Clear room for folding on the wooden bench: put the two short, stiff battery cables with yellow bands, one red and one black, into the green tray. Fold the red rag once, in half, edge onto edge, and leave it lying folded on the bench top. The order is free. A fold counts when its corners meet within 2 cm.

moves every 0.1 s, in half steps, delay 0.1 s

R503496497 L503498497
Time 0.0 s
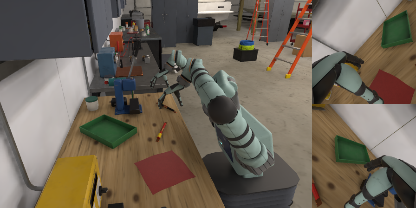C525 R501618554500600500401500488081t513490603i518589604m503590605e564619600 L512609472500600500599500512080t513510603i518411604m503410605e550580403

R506488498 L506490498e509490501
R508474499501500502500e508476499 L508474499501500502500e528464503
R510456499e515454501 L510456499e540444506
R510444499e515442499 L510446499e537438509
R508444497e509442497 L508444497e528442509
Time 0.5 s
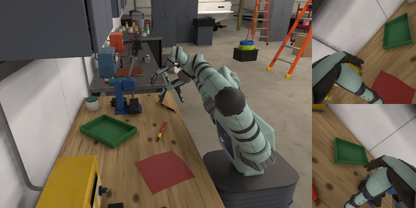C525 R502611555499600500401499488081t513490603i518589604m503590605e566614600 L513602473499600500599501512080t513510603i518411604m503410605e556573403

R501452497e508448497 L501454497e520450508
R497462497e506454500 L495462497e513456506
R495464497e502460499 L495462497e513456506
R497464497e498464501 L497466497e512458504
R499476496e503466503 L499476496500500500500e505462503
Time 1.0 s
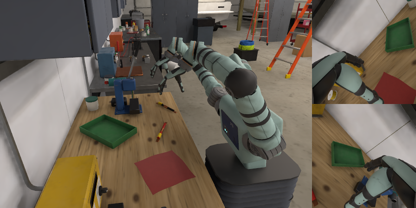C525 R502598555500600500401500488081t513490603i518589604m503590605e568598600 L513590472500600500599500512080t513510603i518411604m503410605e563556405

R499492498500500500500 L499490496e501478502
hold
hold
hold
L504496499
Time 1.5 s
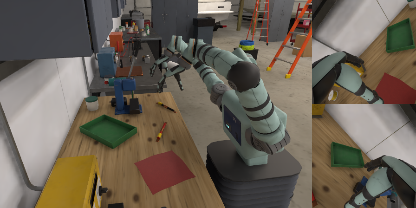C525 R501598555500600500401500488081t513490603i518589604m503590605e569595600 L512589472500600500599500512080t513510603i518411604m503410605e564553405

R506498500t500503501i500497501m500497500
R509514514500496500500t500509501i500491501m500491500
R511532532503490501500t500512501i500489501m500488500
R515552550503486501500t500512500i500488500m500488500
R516566560503484501500t500511500i500490500m500488500
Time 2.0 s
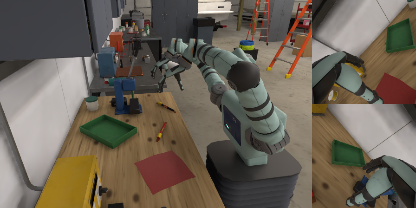C525 R502604560499600501401500483068t513499605i518579606m503580605e576595601 L512589472500600500599500512080t513510603i518411604m503410605e564553406

R515572564503482503500t500501500i500499500m500499500
R515572564503482503500t500510500i500493500m500495500
R515572564503482501500t500504500i500498500
R515572564503482501500i500496500m500495500
R515572564503482503500t500504500i500497500
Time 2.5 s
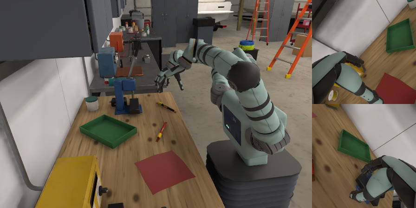C525 R506625578498600503406499467049t513509605i518570606m503571605e597594601 L512589472500600500599500512080t513510603i518411604m503410605e564553405

R515572564505482503500t501514498i500490499m500495499
R515572564505482503500t500503500i500498500m500498500
R515572564505482503500t500497500i500501500
R515572564504482501500m500501500e499526509
R515572564504482501500m500501500
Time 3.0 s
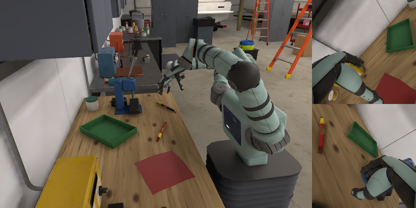C525 R510648598494600505414498450043t513512605i518568605m503568605e603599602 L512589472500600500599500512080t513510603i518411604m503410605e564553405

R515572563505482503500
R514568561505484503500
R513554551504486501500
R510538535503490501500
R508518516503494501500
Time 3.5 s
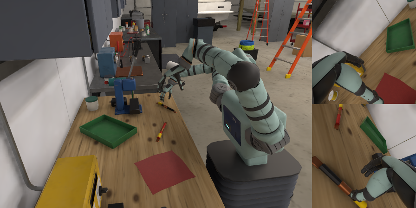C525 R513666613492600506422498438046t513510605i518568605m503569605e600604604 L512589473500600500599500512080t513510603i518411604m503410605e564553405

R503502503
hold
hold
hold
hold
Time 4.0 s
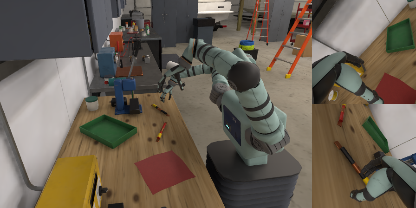C525 R513666614492599507422498437046t513510605i518568605m503569605e599604604 L512589472500600500599500512080t513510603i518411604m503410605e564553405

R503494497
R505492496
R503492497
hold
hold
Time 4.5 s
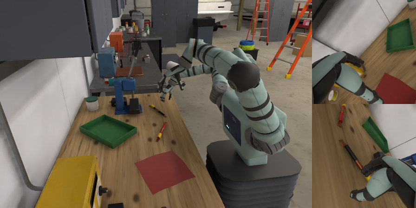C525 R513666614492599507422498437046t513510605i518568605m503569605e600604604 L512589472500600500599500512080t513510603i518411604m503410605e564553405

R486498484500504500500
R468500467500508500500
R451500449500510500500
R442500441500510500500
R446500446501510502500
